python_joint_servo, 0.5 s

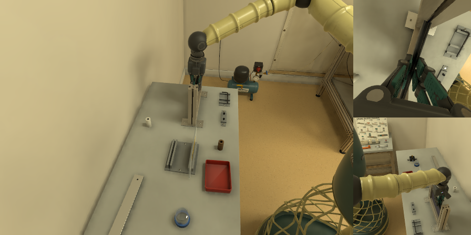R joints 118 49 50 97 105 71 -62, 780 -341 143, 1 -1 -100, -98 -18 -1, 12. Torso joints 630. Base. Camera 530 510 799, 28 -65 -71, -93 -36 -3
arm.servo_j([2.051, 0.861, 0.880, 1.694, 1.841, 1.232, -1.074])
arm.gripper.move(0.012)
torso.move(0.630)
base.move(0.000, 0.000, 0.000)

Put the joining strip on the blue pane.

arm.servo_j([2.037, 0.860, 0.874, 1.696, 1.831, 1.215, -1.068])
arm.gripper.move(0.000)
